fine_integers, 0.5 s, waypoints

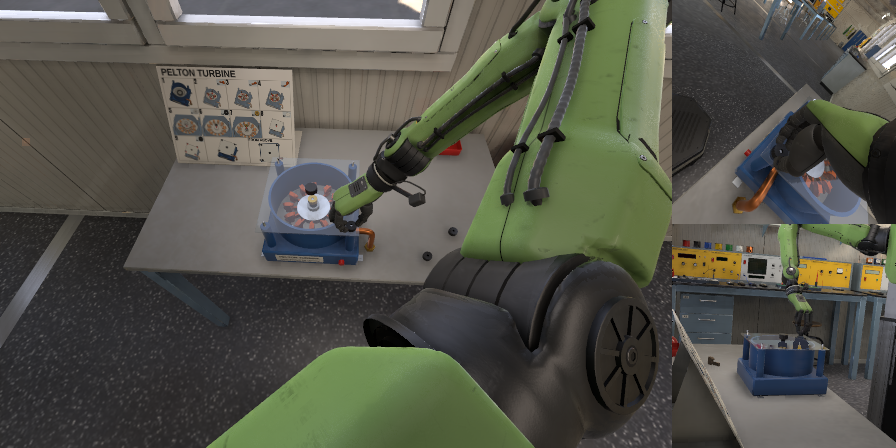R 373 -293 177, 1 -4 -100, 45 89 -3, 17, tips 14 31 124, 24 63 125, 6 62 125, -10 42 56. Base. Head -37 57. Camera 104 -44 746, 43 -33 -84, -61 -80 0
37303,-29323,17671,7232,30332,-559,1713,1439,3069,12404,2405,6344,12503,635,6220,12504,-976,4220,5590,0,0,0,-6508,10005

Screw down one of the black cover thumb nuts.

37370,-29222,17424,12711,28774,69,224,1822,5143,11704,2207,5505,12237,557,5354,12135,-1076,4320,5590,-2,2,0,-6503,10004
